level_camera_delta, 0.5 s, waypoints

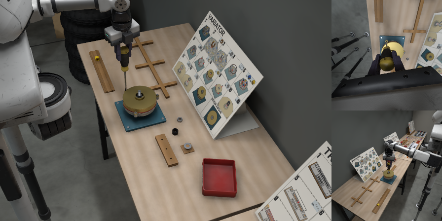R -126 899 1140, 0 100 0, 82 0 58, 31. Base. Camera 1982, 2 72 70, 100 -3 0

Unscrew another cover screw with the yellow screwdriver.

R498502497499366499469 B500500500
